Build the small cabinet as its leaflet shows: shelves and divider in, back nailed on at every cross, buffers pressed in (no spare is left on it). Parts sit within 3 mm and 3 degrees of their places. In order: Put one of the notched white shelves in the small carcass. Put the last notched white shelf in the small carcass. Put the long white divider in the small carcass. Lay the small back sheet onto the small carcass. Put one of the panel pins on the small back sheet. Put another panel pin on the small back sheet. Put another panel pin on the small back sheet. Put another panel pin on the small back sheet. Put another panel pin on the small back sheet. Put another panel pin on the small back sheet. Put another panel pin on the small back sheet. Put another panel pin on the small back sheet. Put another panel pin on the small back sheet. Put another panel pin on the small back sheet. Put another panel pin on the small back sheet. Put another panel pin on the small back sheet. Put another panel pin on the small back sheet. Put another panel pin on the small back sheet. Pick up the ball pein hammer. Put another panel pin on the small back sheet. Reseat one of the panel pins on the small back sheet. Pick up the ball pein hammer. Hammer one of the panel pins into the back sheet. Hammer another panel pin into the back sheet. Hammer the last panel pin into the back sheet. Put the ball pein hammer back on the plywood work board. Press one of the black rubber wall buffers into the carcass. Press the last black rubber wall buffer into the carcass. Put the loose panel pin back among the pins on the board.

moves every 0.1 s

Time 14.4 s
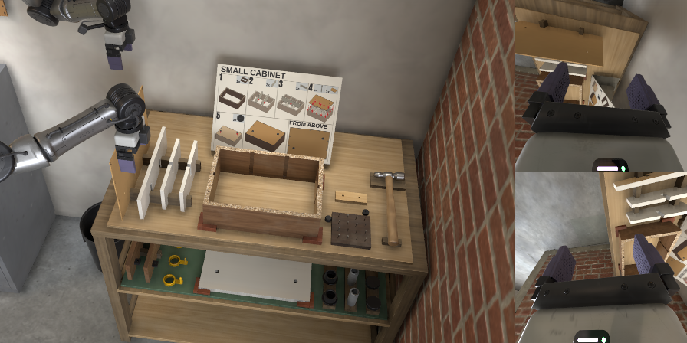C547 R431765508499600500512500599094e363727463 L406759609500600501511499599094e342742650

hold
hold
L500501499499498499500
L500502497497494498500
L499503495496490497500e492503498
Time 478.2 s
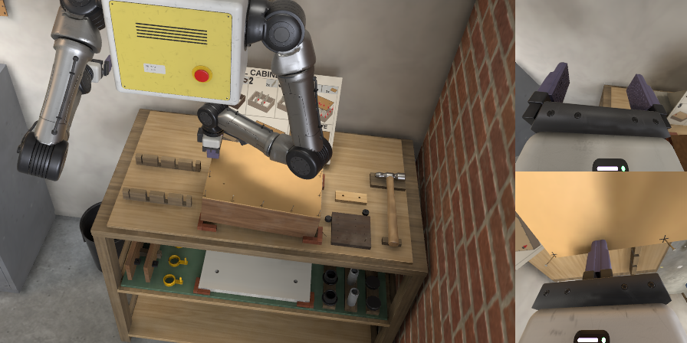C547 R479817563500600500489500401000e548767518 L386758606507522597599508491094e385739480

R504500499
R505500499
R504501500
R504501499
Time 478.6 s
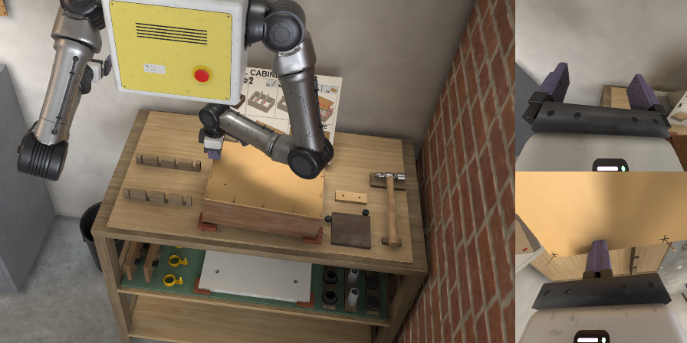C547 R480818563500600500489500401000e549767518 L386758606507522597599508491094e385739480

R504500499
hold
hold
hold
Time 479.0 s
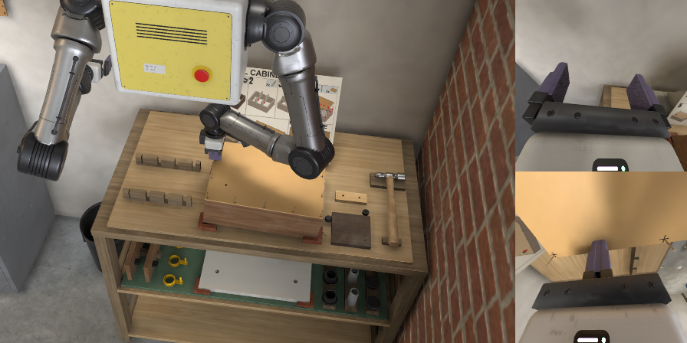C547 R481818563500600500489500401000e549766517 L386758606507522597599508491094e385739480

hold
hold
hold
hold
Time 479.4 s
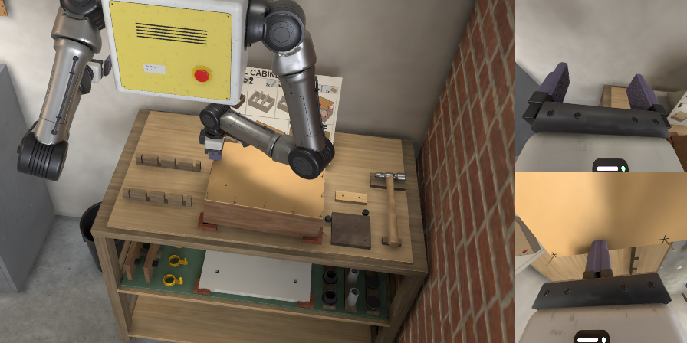C547 R481818563500600500489500401000e549766517 L386758606507522597599508491094e385739480

R502499500
R502501500
R501502500
R502501499
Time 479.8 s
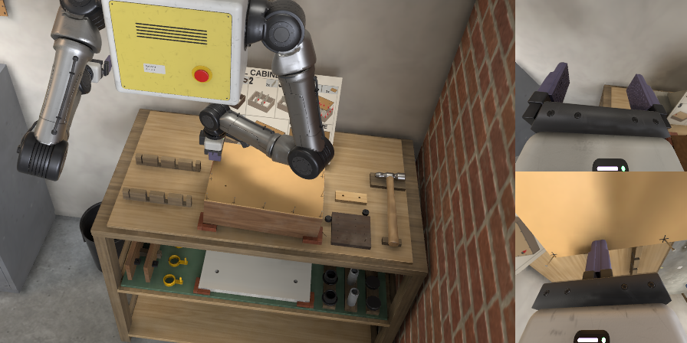C547 R480819563500600500489500401000e549766518 L386758606507522597599508491094e385739480

R502501499
R502501499
R502502499
R502501500
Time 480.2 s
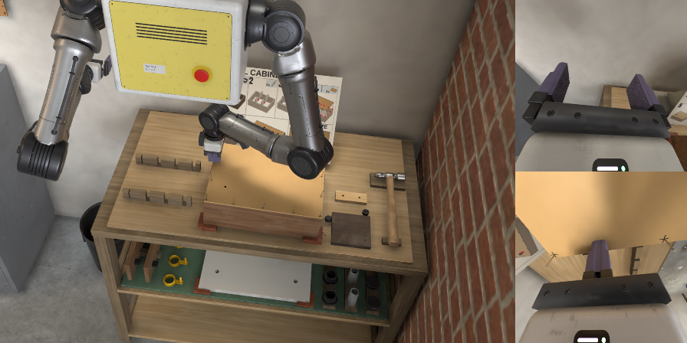C547 R480820562500600500489500401000e549767518 L386758606507522597599508491094e385739480

hold
hold
hold
hold
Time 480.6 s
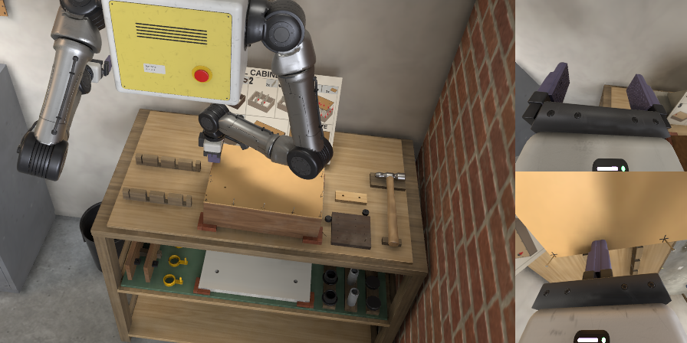C547 R480821562500600500489500401000e548767518 L386758606507522597599508491094e385739480

hold
hold
hold
hold
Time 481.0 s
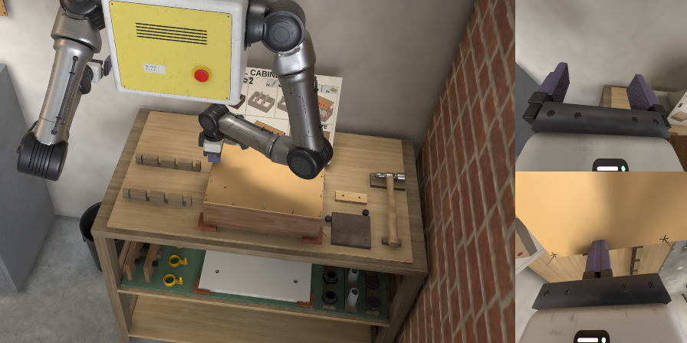C547 R480821562500600500489500401000e548767518 L386758606507522597599508491094e385739480

R502499500
R501501500
R501502500
R501501500
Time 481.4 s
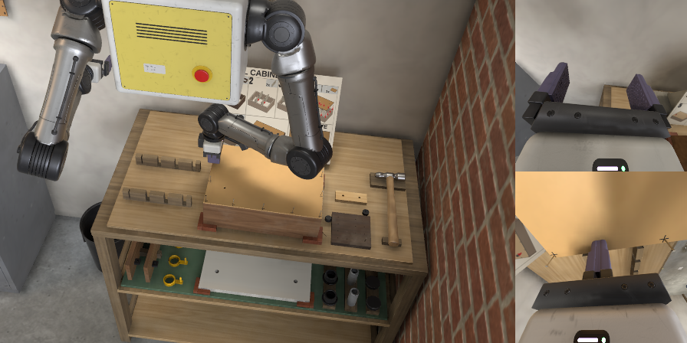C547 R479822563500600500489500401000e548767518 L386758606507522597599508491094e385739480

R501501500
R501501500
R500501500
R500501500
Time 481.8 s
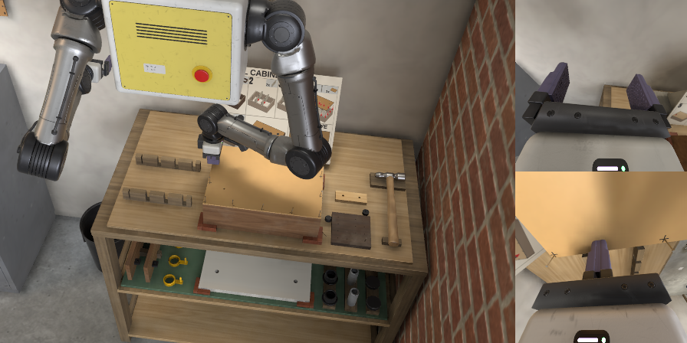C547 R479823563501600500489500401000e547767518 L386758606507522597599508491094e385739480

R500501500
R500501500
hold
R500502500
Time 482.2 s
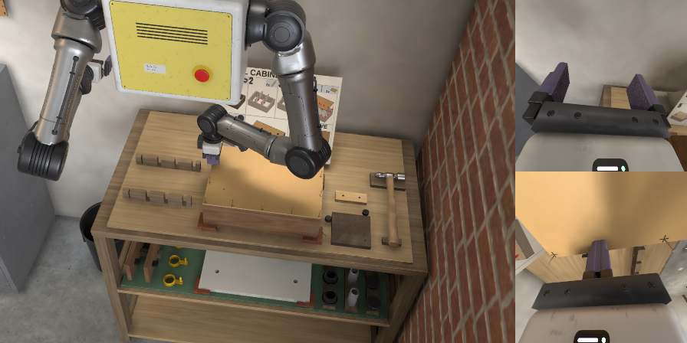C547 R479824563501600500489500401000e547767518 L386758606507522597599508491094e385739480

hold
hold
hold
hold
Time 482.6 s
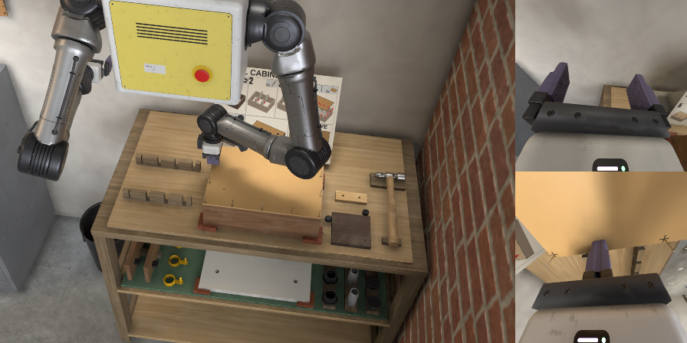C547 R479824563501600500489500401000e547767518 L386758606507522597599508491094e385739480

hold
hold
R499500500
R499499500
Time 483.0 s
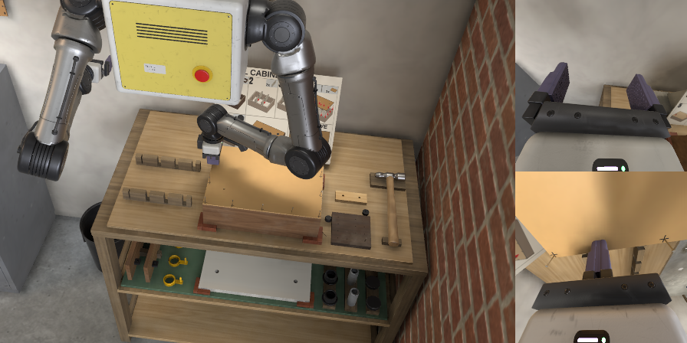C547 R479824563501600500489500401000e547767518 L386758606507522597599508491094e385739480

R499497500
R499496500
hold
hold
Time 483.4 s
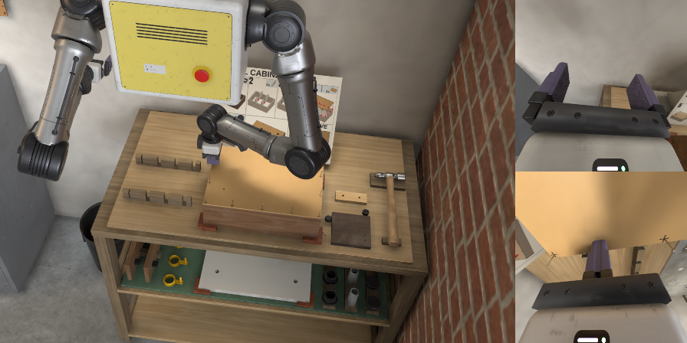C547 R479823563501600500489500401000e547767518 L386758606507522597599508491094e385739480

hold
hold
hold
hold
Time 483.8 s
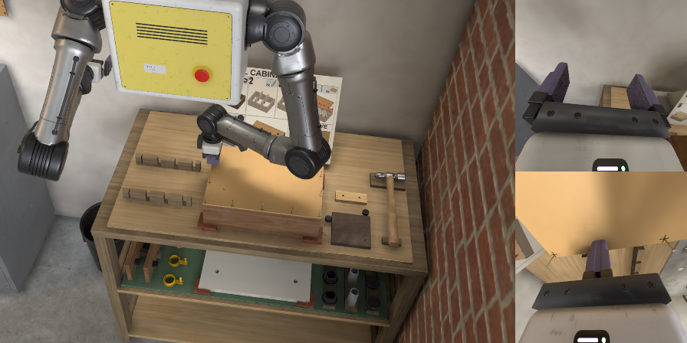C547 R479823563501600500489500401000e547767518 L386758606507522597599508491094e385739480

R499496500501486501500
R498496500501471501500
R499496500500464500500
R499497500500463500500
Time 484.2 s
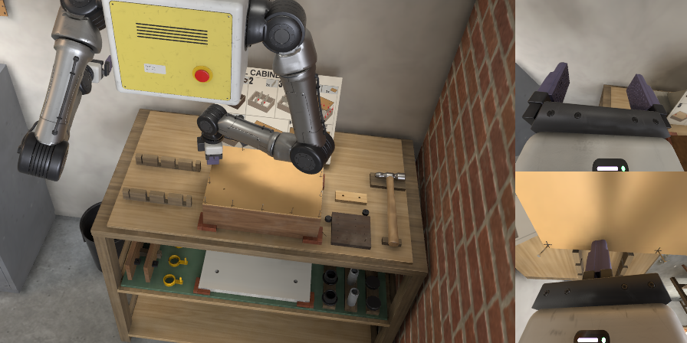C547 R479823562501600500521500402000e551767525 L386758606507522597599508491094e385739480

R499497499500463500500
R499497499500463500500
R499497499500463500500
R499497499500465500500
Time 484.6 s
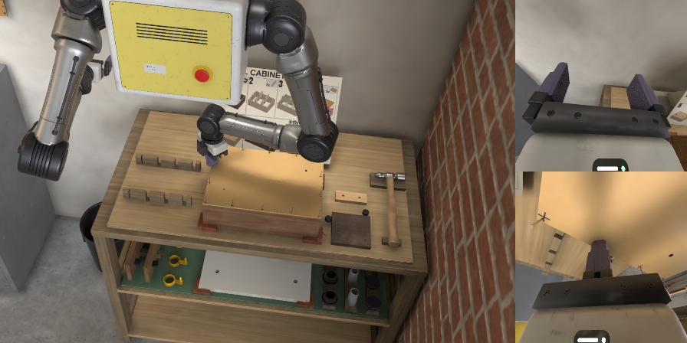C547 R479823561501600500567500426000e555766535 L386758606507522597599508491094e385739480

R500497500500477500500
R500497500500495501500
R500497501500519501500
R500497502500538500500
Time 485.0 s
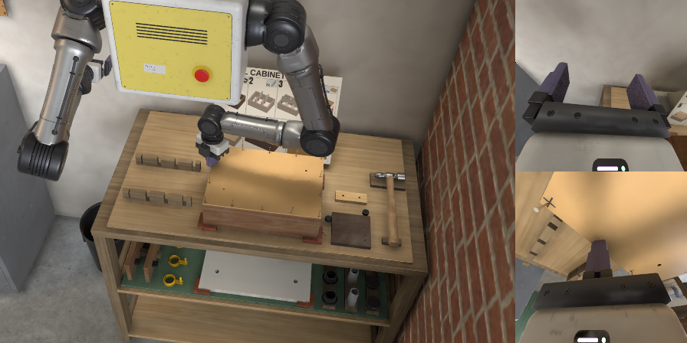C547 R479823561500600501574500433000e556766537 L386758606507522597599508491094e385739480

R500497502500547500500
R500497502500549500500
R501496502500550500500
R501496502500550500500
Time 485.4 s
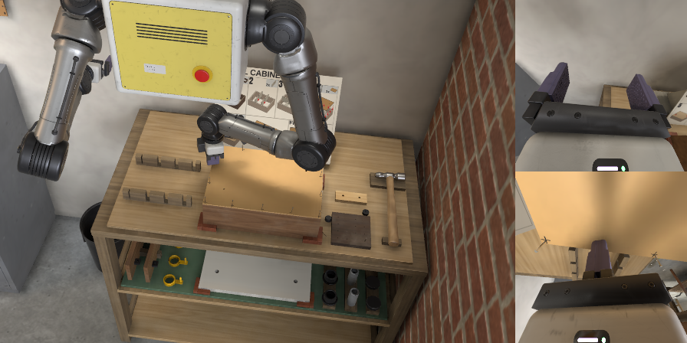C547 R479823562500600500516500401000e551767524 L386758606507522597599508491094e385739480

R501497502500550500500
R501497502500549500500
R501497501501549500500e472496463
R501496501501549500500
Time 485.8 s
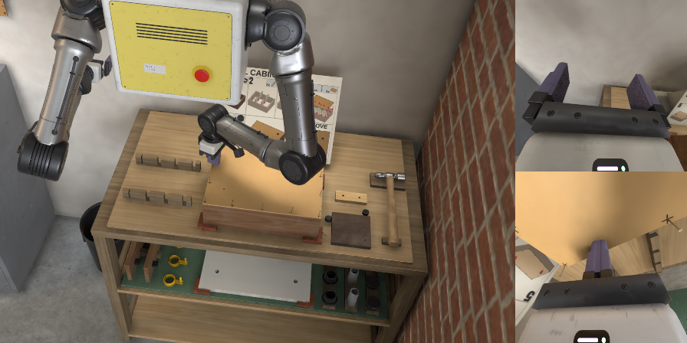C547 R479823563500600499449500414000e541767510 L386758606507522597599508491094e385739480

R501497500500550500500
R501497500500546500500
R501497500501530500500
R500496501501509500500
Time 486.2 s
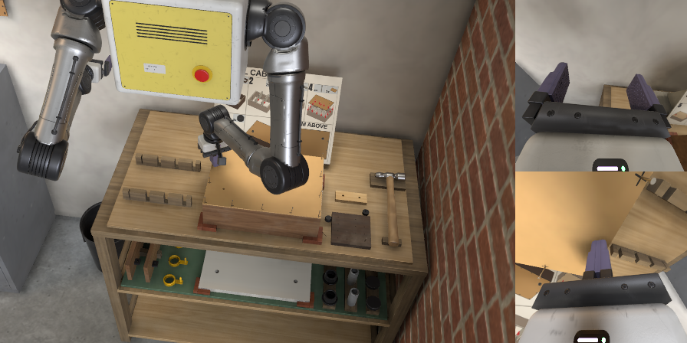C547 R480823563500600499409499458000e529764499 L386758606507522597599508491094e385739480

R499496502501483500500
R498496502501463500500
R498497502501452500500
R497497501501450500500
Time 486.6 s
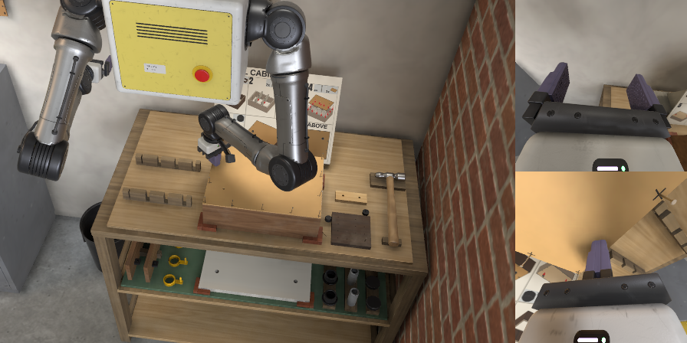C547 R480823563500600499426500432000e537766506 L386758606507522597599508491094e385739480

R497497500501449500500
R497496500500452500500
R498496500500469500500
hold
